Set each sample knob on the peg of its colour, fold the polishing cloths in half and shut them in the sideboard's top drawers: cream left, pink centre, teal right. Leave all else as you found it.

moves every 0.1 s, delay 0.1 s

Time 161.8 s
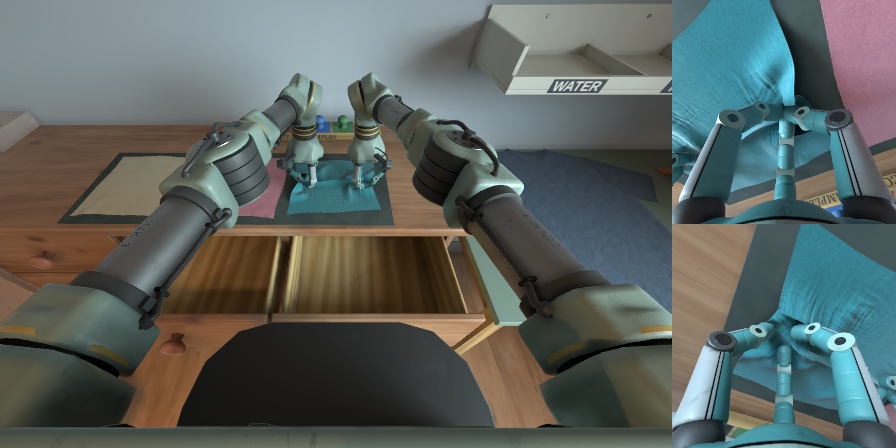C550 R518625395506600501400505502021t500480648i514509646m484510646e540561327 L476626395495600498400495503001t500509643i508495643m493500642e459561327 E500550

Ri510505504m494504503 Lt500502502i500500501m499496502
Ri511505504 Lt500502501i501500501m499496502
Lt500502501m499496502
Li501499501m499497502
Rt500501500i508503503m495503502 Lt500502501i502499501m498496502
Rt500505498i497497498m505497498 Lt500497499i495503498m504500498
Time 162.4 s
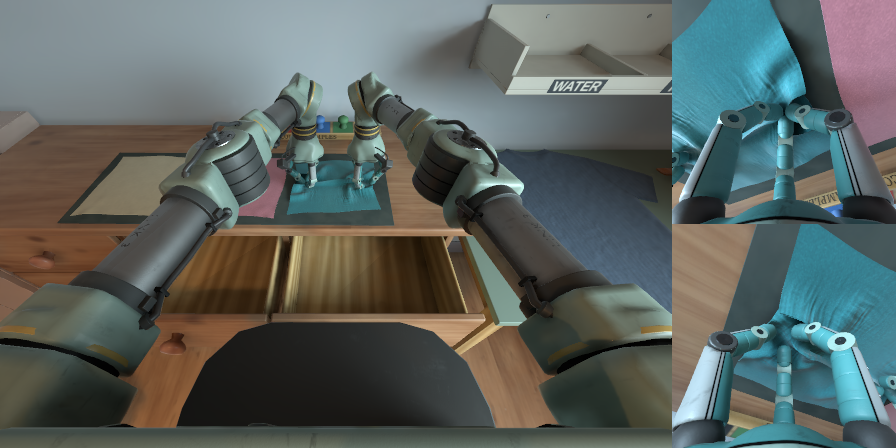C550 R518625395505600501400505502021t500482647i515510647m484510647e540561327 L476626395495600498400495503003t500511645i509495644m492498644e460561327 E500550

Rt500513494i485491492m516491492 Lt500490495i487508492m513505492
Rt500519490i476486484m525486484 Lt500483490i479513484m521510485
Rt500516490i478487484m523487484 Li478513484
Rt500512494i482492489m518491488 Lt500487492
